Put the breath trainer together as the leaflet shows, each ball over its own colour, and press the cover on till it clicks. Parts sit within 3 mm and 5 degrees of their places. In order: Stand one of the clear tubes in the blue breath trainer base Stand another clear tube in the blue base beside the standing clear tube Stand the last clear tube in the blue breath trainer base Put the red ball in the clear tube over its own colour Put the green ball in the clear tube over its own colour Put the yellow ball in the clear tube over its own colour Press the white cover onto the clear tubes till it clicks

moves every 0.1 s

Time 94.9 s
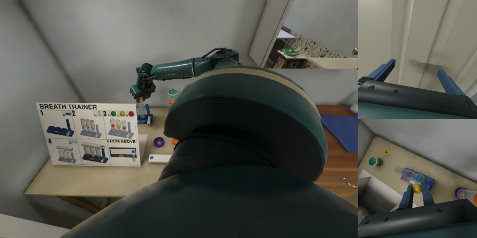C545 R446618396465589531575507566021e538550356 L385506153401507516516500599110e439572116 E435546

R456519515504499494500
R468521511503499495500
R481521506
R493514503
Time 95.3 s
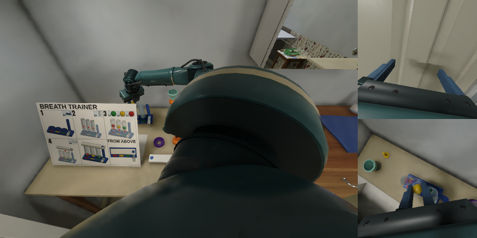C545 R434626400470589533575501567021e520559356 L385506153401507516516500599110e440572116 E435546

hold
hold
R500500500
hold
R499500501
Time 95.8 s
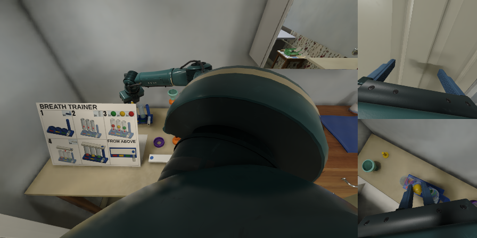C545 R434627400470589533575500567021e519560356 L385506153401507516516500599110e439572116 E435546

R499500502
hold
hold
hold
R500500500500500500514
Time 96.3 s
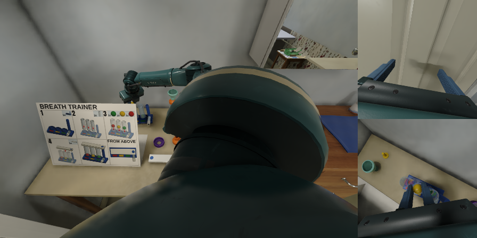C545 R433627401470589533575501567021e518560356 L385506153401507516516500599110e439572116 E435546

hold
hold
hold
hold
hold
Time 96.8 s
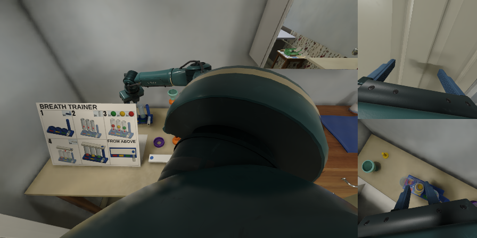C545 R433627401470589533575501567035e518560356 L385506153401507516516500599110e439572116 E435546

R505490495500498499500
R513482488500496499506
R529485482498491498500
R544498475497487496505
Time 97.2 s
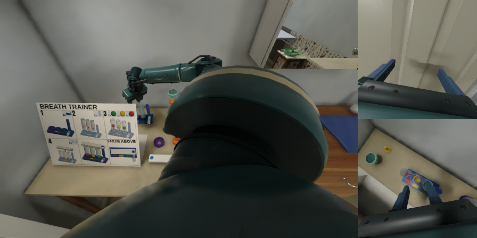C545 R442622395469590529568500573045e526556357 L385506153401507516516500599110e439572116 E435546

R551507472496485496500
R550512469496484496505
R547515465496484495500
R543516461497484494505
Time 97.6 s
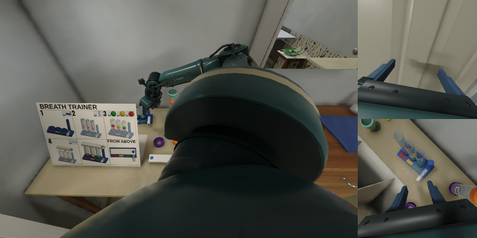C545 R462626381470594518550499586055e544546355 L385506153401507516516500599110e439572116 E435546

R541517457497484494500
R538516455497484494503
R534515453498484493500
R529514452498484492503
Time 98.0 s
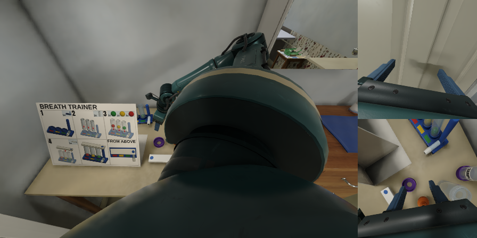C545 R477633362475596509529498596062e553538352 L385506153401507516516500599110e439572116 E435546

R524516451498485492500
R521519449498485491500
R514520447498485490500
R507519449498485490503
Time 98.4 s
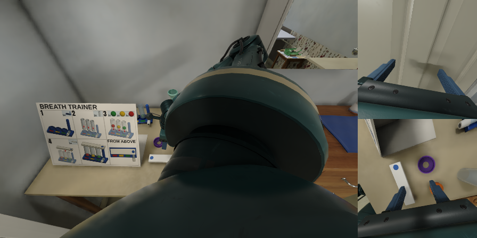C545 R485641341487599503507498600065e552540353 L385506153401507516516500599110e439572116 E435546

R501516460498488492500
R497512472499491494500
R497507485499495496500
hold
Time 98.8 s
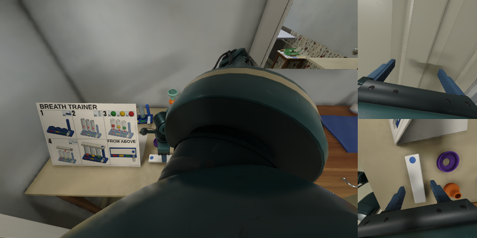C545 R484645331495600500495499600065e547549354 L385506153401507516516500599110e439572116 E435546

hold
hold
R498512499500504500500
R497524498500506500500
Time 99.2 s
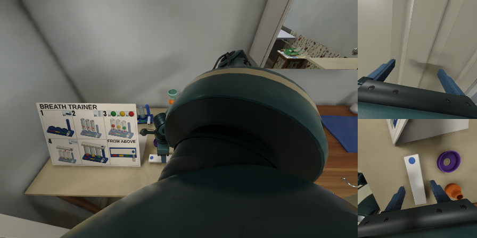C545 R484648330495600500499500600065e546550354 L385506153401507516516500599110e439572116 E435546

R498529497499505500500e488518500
R500525499e489513500
R500515500
hold
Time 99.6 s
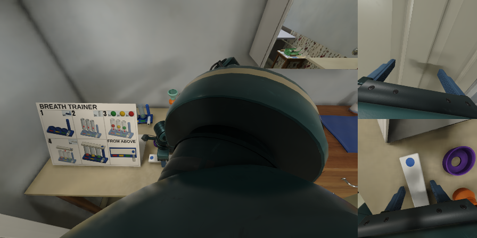C545 R484657330495600500502500600065e542556354 L385506153401507516516500599110e439572116 E435546

hold
R500499499500500500460
R500500500500500500460
R500500500500500500460
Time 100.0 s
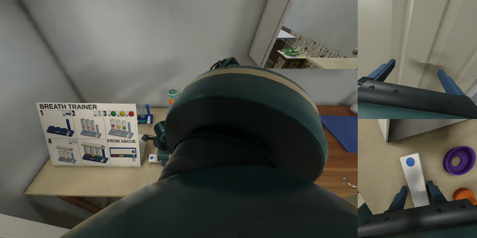C545 R484656330495600500502500600050e542556354 L385506153401507516516500599110e439572116 E435546

R500500500500500500460
R500500500500500500460
R500500500500500500490
R500500500500500500490
R500500500500500500490
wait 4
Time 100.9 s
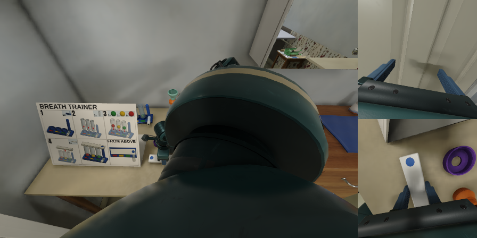C545 R484656330495600500502500600039e542556354 L385506153401507516516500599110e439572116 E435546

R501488500500502500500
R502476500500504501500
R503474503500510501500
R503480507500516501500
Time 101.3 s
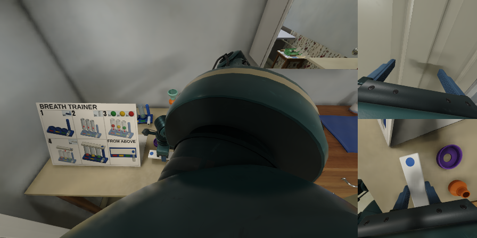C545 R484648331494600501512500599039e545551354 L385506153401507516516500599110e439572116 E435546

R503485510500519501500
R502487513499519501500
R500489515499519501500
R499492518499519501500
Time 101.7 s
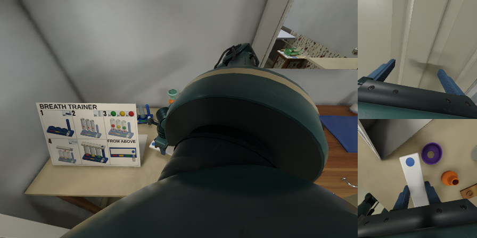C545 R485643336492600501539502592039e548546354 L385506153401507516516500599110e439572116 E435546

R497494519500519500500
R497495521500520500500
R496496522500519500500
R495497524500519500500
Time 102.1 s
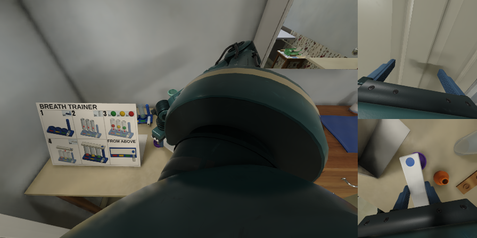C545 R483641346493600503563502577039e549544354 L385506153401507516516500599110e439572116 E435546

R493497523499519500500
R493498523499519500500
R493498524500519500500
R493498524500519500500
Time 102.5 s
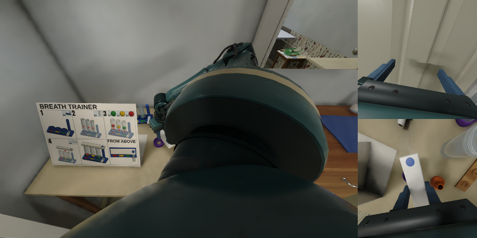C545 R480640356494600504582503557039e548545354 L385506153401507516516500599110e439572116 E435546

R493498524499519500500
R492497524499519500500
R491497524500519500500
R490496523500519499500
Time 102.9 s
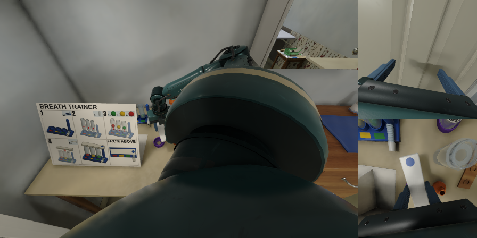C545 R477639366495600504595503532039e545547354 L385506153401507516516500599110e439572116 E435546

R490495523500520499500
R490494523500519500500
R490492522500519500500
R490490520499519500500
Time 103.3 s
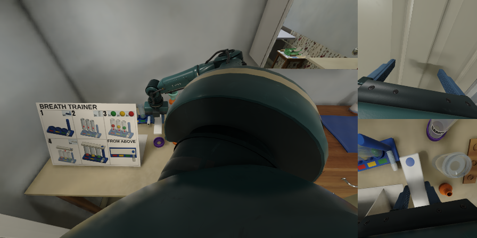C545 R473636375497600505600502504039e542550355 L385506153401507516516500599110e439572116 E435546

R489489520499519500500
R488488520500519500500
R487487519500519499500
R487486517500519499500
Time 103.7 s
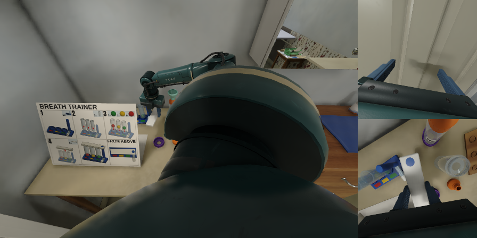C545 R468631384499600504597502476039e536553356 L385506153401507516516500599110e439572116 E435546

R486486516500519500500e485503502
R486485516500520500500e484502502
R485485515500519500500e482502502
R485487513500519499500
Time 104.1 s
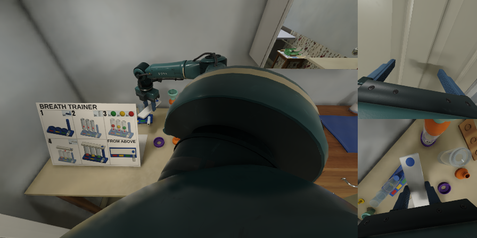C545 R462625390500600504586502450039e530554357 L385506153401507516516500599110e439572116 E435546

R484488512500519499500
R483488512500519499500
R481489512500519500500
R480491510500519500500
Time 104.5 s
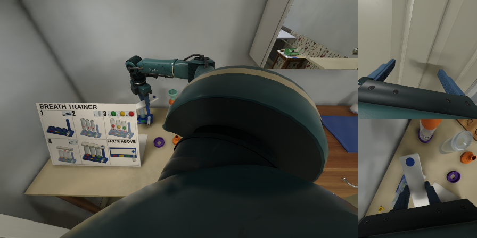C545 R454620395502600503569500427039e520556357 L385506153401507516516500599110e439572116 E435546

R481493509500519499500
R482495509500519499500
R481497508501519500500
R481499507501519500500
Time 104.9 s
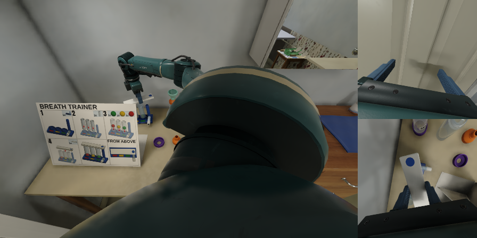C545 R447618398504600502546500411039e508557355 L385506153401507516516500599110e439572116 E435546

R483501506500519499500
R485504505500519499500
R487508504500519500500
R489511504501518500500
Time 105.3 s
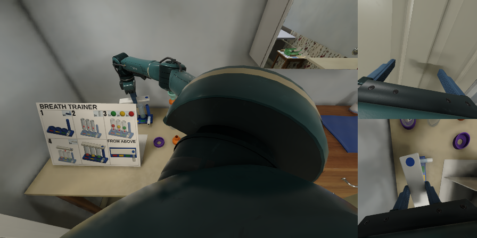C545 R441621400505600500519499402039e496557352 L385506153401507516516500599110e439572116 E435546

R493515503501513500500
R497519501500507499500
R500514501500503500500
hold
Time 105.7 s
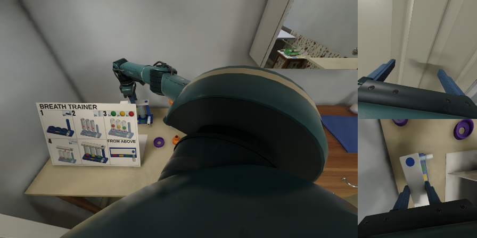C545 R440627401506600500509500400039e489559348 L385506153401507516516500599110e440572116 E435546

hold
R500499500500500500500
hold
R499500499
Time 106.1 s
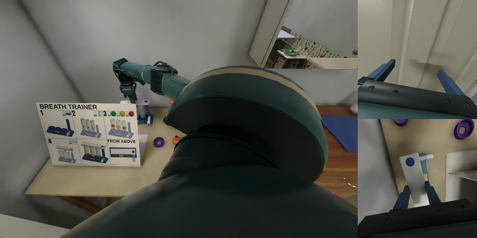C545 R440626401505600500509500400039e489559349 L385506153401507516516500599110e439572116 E435546

R498501499
R498503498
R498504499
R499505500
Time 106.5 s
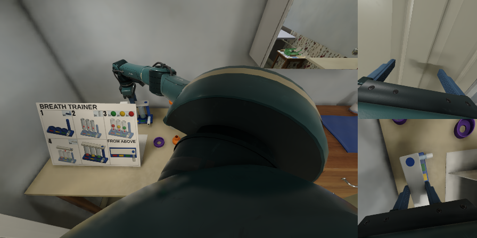C545 R439628401505600500509500400039e488559348 L385506153401507516516500599110e439572116 E435546

R500506500
R501507500
R501509500
R501510500
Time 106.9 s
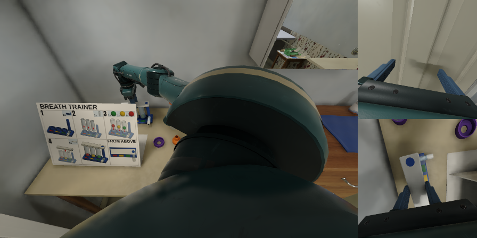C545 R439629401506600500509500400039e486559347 L385506153401506516516500599110e439572117 E435546

hold
hold
hold
R499503500
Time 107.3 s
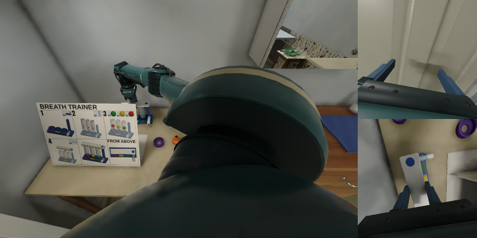C545 R439629401505600501509500400039e487560348 L385506153401506516516500599110e439572117 E435546

R499499499
R499496499
R499493499
hold
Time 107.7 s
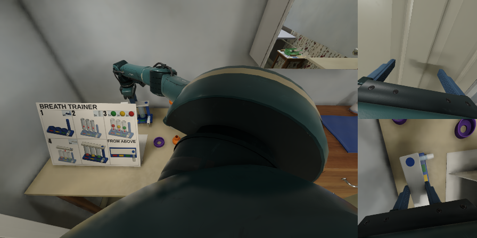C545 R439628400506600500510500400039e489559348 L385506153401507516516500599110e439572116 E435546

R500496500
hold
hold
hold
R500502500
